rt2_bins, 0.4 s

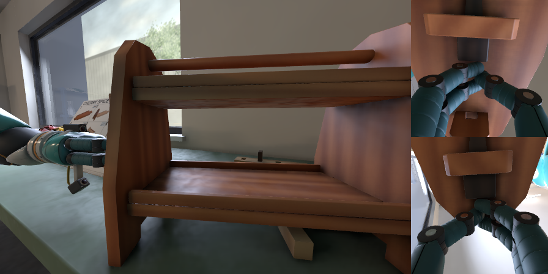R 421 -170 249, -14 99 0, -99 -14 0, 0, tips 0 -3 144, 12 2 146, -12 3 145. L 373 194 114, 14 -99 0, 99 14 0, 0, tips 0 3 144, 12 -3 145, -12 -2 146. Base. Head 14 6. Camera 177 23 157, 96 25 -10, 25 -97 0

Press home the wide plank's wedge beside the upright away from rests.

0 129 118 128 128 128 128 254 128 128 128 128 128 128 128 128 128 127 136 128 128 128 128 255 128 128 128 128 128 128 128 128 128 128 128 128 128 128
